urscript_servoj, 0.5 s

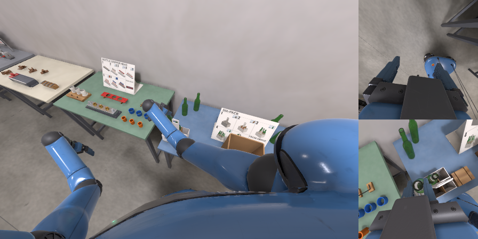R joints -24 36 66 -37 -94 76, 666 -100 314, 33 -51 -79, -84 -55 0, 28. L joints 31 27 78 0 -105 -31, 521 481 253, 0 0 -100, 0 -100 0, 94. Torso joints 831. Base. Head -16 54. Camera 101 -21 988, 57 -17 -80, -28 -96 0
servoj([-0.4209, 0.6267, 1.1500, -0.6454, -1.6435, 1.3190]) # right
rq_move(180) # right
servoj([0.5417, 0.4719, 1.3648, -0.0001, -1.8368, -0.5417]) # left
rq_move(0) # left
set_torso([0.831])
set_base([0.000, 0.000, 0.0000])
set_head([-0.2847, 0.9349])

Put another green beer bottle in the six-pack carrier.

servoj([-0.4193, 0.6483, 0.8634, -0.6510, -1.4313, 1.4770]) # right
rq_move(255) # right
servoj([0.5424, 0.4710, 1.3664, 0.0002, -1.8372, -0.5423]) # left
set_base([0.000, 0.000, 0.0004])
